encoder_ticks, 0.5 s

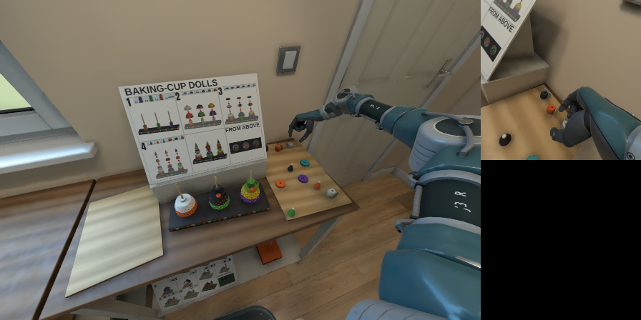R joints 106 57 -123 52 -30 60 131, 635 -404 877, -7 26 -96, 87 49 7, 22, tips 15 21 125, 15 73 126, 6 44 74, -10 40 66, -22 39 60. Torso joints 557. Base. Head -14 43. Camera 134 -26 1283, 71 -18 -69, -25 -97 0
3258,2702,650,2639,1701,2736,3540,22,15,21,125,15,73,126,6,44,74,-10,40,66,-22,39,60,557,0,0,2048,1885,2538

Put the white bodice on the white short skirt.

3249,2694,625,2647,1687,2630,3647,22,15,22,125,15,73,126,6,44,74,-10,40,65,-22,40,60,557,0,0,2048,1885,2538
